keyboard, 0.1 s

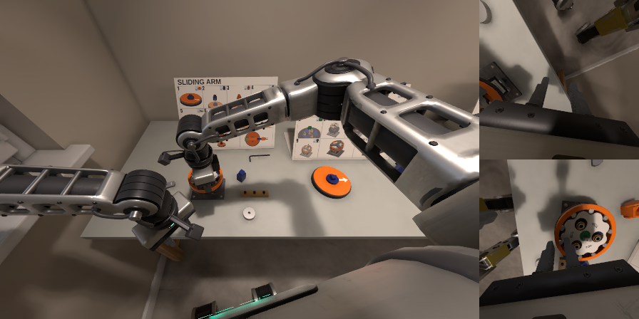R -101 425 269, -1 100 2, -31 -2 95, 19. L -156 438 129, 0 100 0, -64 0 -77, 40. Base. Head -14 49. Camera 530, 0 75 66, 100 0 0

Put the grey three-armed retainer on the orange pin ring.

R> d7 r8 w1 e1
